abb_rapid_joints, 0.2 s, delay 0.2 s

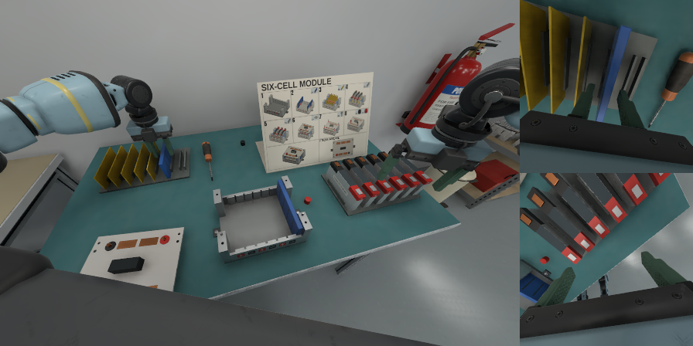R joints 123 54 -88 102 -84 97 -125, 501 -296 162, -1 0 -100, -12 -99 0, 110. L joints 121 50 -104 70 96 -83 43, 590 420 75, -1 1 -100, 41 -91 -1, 38. Torso joints 420. Base. Head 9 48. Camera 185 13 476, 66 11 -74, 16 -99 0
T_ROB_R: MoveAbsJ [122.8,54.0,-88.4,102.0,-83.9,97.0,-124.8], vmax, fine, tool0;
T_ROB_R: g_MoveTo 110.0;
T_ROB_L: MoveAbsJ [121.3,50.4,-104.1,70.4,96.5,-83.1,43.1], vmax, fine, tool0;
T_ROB_L: g_MoveTo 38.4;
Set_torso [419.6];
Set_base [0.0,0.0,0.0];
Set_head [9.0,47.7];

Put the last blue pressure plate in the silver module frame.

T_ROB_L: MoveAbsJ [120.6,50.4,-104.0,70.5,96.2,-82.5,43.1], vmax, fine, tool0;
T_ROB_L: g_MoveTo 0.4;
Set_base [0.0,0.1,0.0];
